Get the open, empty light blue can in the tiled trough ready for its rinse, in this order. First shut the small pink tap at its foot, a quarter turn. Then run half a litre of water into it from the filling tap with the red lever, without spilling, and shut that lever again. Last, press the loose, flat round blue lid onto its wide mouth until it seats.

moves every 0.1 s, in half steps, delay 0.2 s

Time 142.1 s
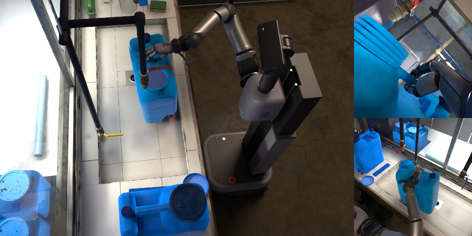C562 R479808482432570478433428479014t512526603i517553604m503552604r489553601e570809553

R494512539
R494512536
R494510533t501516495
R495510532
R495508529
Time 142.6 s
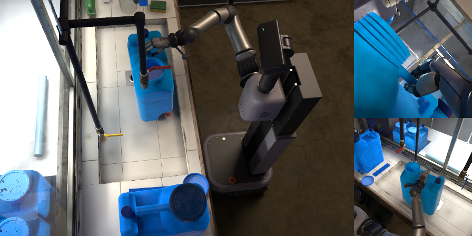C562 R476812492432570478434428479014t513527603i517553604m503552604r489552601e573816558

R496508527t501515495
Rt501514496i500493498
Rm501500500
R504494498
hold
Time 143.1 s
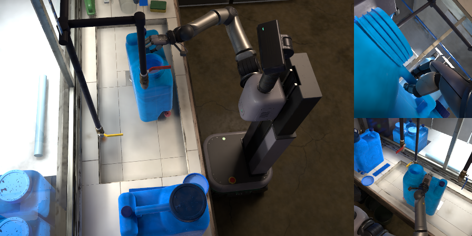C562 R475815498432570478434428479014t514526603i517553604m503552604r489553601e575821560

Rt500515495m499500500
hold
hold
Rt500516495i500492498m500498499
R507490495t500517494r500498499
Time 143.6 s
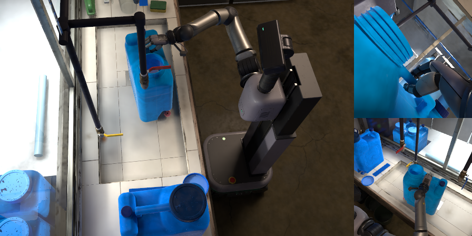C562 R474815498432570478434428479014t513526603i517552604m503553604r489553602e575821560

hold
Rt500516495
R505492497t500515495i500493497
Rm500499499
Rt500514496i500494498
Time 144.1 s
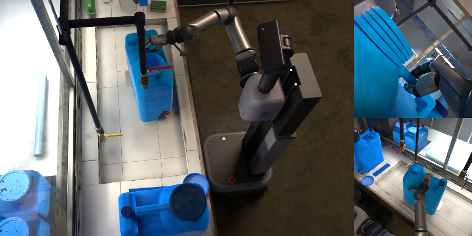C562 R474815498432570478434428479014t513526603i517552604m503552604r489553601e575820560

hold
R504496498502500501500t500507498i500497499r500499500
Rt501500500i499500500m500499500r500499500
R507494498t501499500i500502500m500501500r500501500
Rt500499500i500503500m500503500r500503500
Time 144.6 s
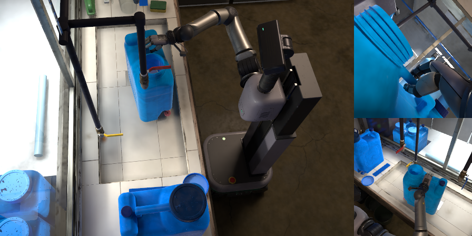C562 R474815498431569478434428479016t513524604i517552604m503552603r489553602e575821560

R505494497t500499499i500504500m500505500r500505500
Rt500495500i500509501m500510501r500510500
R507494498t500491500i500511501m500511501r500511500
R508494499t500490500m500509501r500510500
R513488503t500493500i500506500m500506501
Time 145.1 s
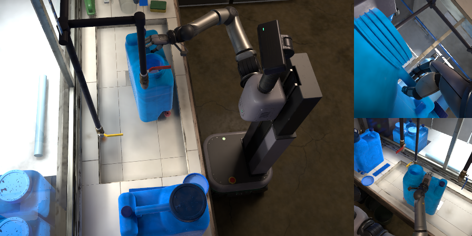C562 R475814498431569478434428479030t512517604i517559605m503560604r489560602e575821560

R525476507t500498501e509514507
R541460510e514520511
R556450514r500500501e516526512
R573450507t500501500e520528513
R592460500e526534516
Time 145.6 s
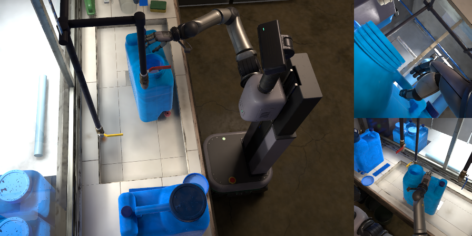C562 R480809499431569478434428479045t512510605i517567605m503567605r489568602e577822561

R606474490e526540516
R613486483
R603494480
R582498481
R554500487
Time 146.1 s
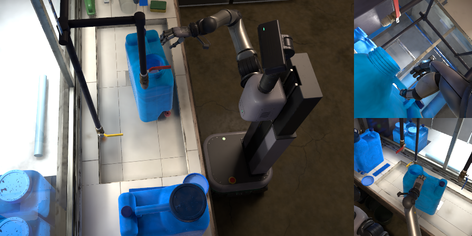C562 R501803499431569478434428479044t512511605i517567605m503567605r489568602e582830564

R527500491
hold
hold
hold
hold
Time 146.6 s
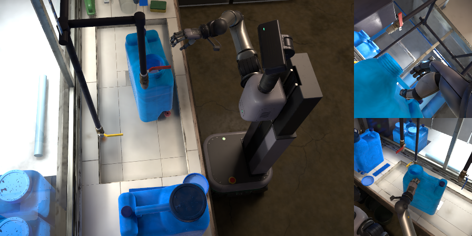C562 R510803497431569478434428479044t512511605i517567605m503567605r489568602e584833565

hold
R498500499
R496500499
hold
R497500498
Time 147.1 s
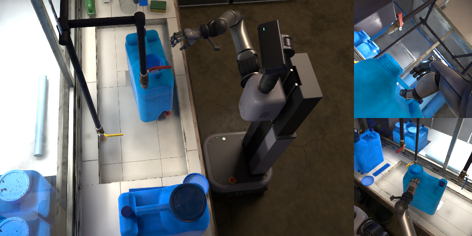C562 R510803497431569478434428479044t512511605i517567605m503567605r489568602e584833565

hold
hold
hold
R500494497
R500482497e500484500
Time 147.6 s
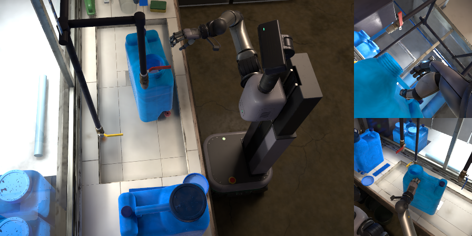C562 R509803497431569478434428479044t512511605i517567605m503567605r489568602e584833565

R500464497e500468500
R501446498e498452499
R501442498e498448499
R501446498e498450499
R500450497e500452500
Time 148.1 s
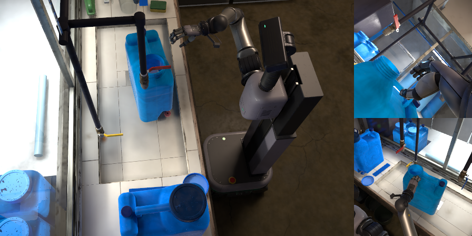C562 R509795497431569478434428479044t512511605i517567605m503567605r489568602e584825565

R500452497e500452500
R500450497e500450500
R500446497e500448500
R500444497e500448500
R500450497e500452500
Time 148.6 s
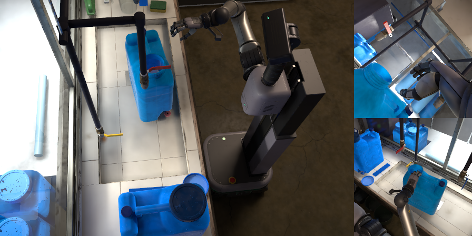C562 R509784497431569478434428479044t512511605i517567605m503567605r489568602e584814565

R500460497e503458502
R501474498e505472504
hold
hold
R500498497
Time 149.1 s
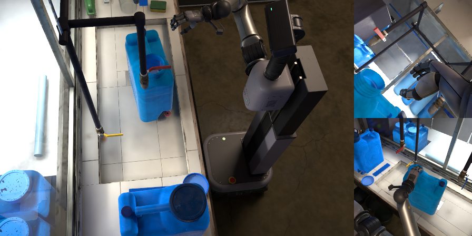C562 R509776497431569478434428479044t512511605i517567605m503567605r489568602e584807565

hold
hold
hold
R504510483501492498500t500496500i500504500m500504500r500504500
R508524468504482495500
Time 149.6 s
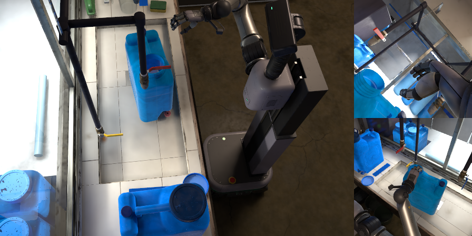C562 R509776497431569478434428479044t512511605i517567605m503567605r489568602e584806565

R513542449505472491500
R517552434506464489500
R519560425506458489500
R520564421509454489500
R522566418507454488500
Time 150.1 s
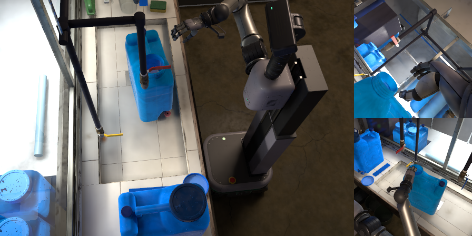C562 R512784488439573469435432465051t512507605i517571605m503571605r489571602e584807566

R522566418506454489500
R519558428503460490500
R515548440499466492500
R513542449499472492500
R513540452497474490500
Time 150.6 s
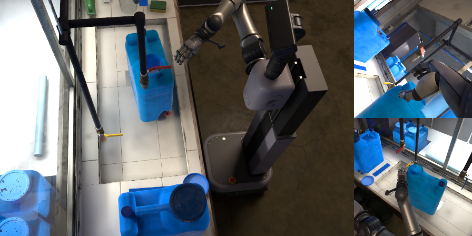C562 R517798471458579456445439443052t512507605i517571605m503571605r489571602e581806565

R514540450496476492500
R513542449493476492500
R514542447493476492500
R515544446491476493500
R519558431486472492500
